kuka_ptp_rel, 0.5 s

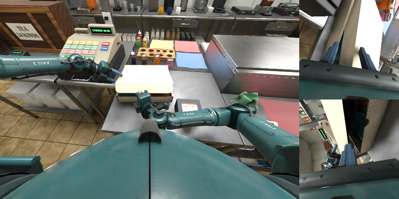R joints 52 22 -91 122 -18 -76 -11, 430 58 118, 86 40 -31, -28 -13 -95, 0. L joints 99 52 -121 90 -51 27 29, 571 193 108, 39 -59 -71, 15 -72 68, 54. Torso joints 435. Base. Head 0 52. Camera 104 0 496, 62 0 -79, 0 -100 0

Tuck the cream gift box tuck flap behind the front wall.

R: PTP_REL {A1 -0.70, A2 0.17, A3 -0.26, A4 -3.84, A5 -1.20, A6 3.74, A7 1.46}
L: PTP_REL {A1 -0.64, A2 -0.15, A3 0.20, A4 -0.33, A5 0.13, A6 -0.22, A7 -0.42}
L: GRIP(53.7)
